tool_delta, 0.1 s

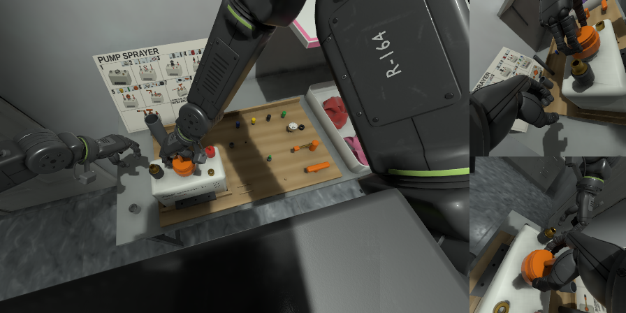R -147 475 244, 8 100 0, -100 8 1, 52, tips 13 7 104, 21 70 106, 5 72 105, -9 36 47, -18 35 42. L -301 491 257, 0 100 0, -57 0 -82, 21, tips 12 -23 105, 20 -56 105, 5 -56 105, -8 -34 55, -18 -33 50. Base. Head -15 61. Camera 682, 0 88 48, 100 0 0

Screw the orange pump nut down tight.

R500500500500500500485t501508499i499497500m500496500r500499500l500500500 L500500500500500500501t500500500i500500500m500500500r500500500l500500500 B500500500
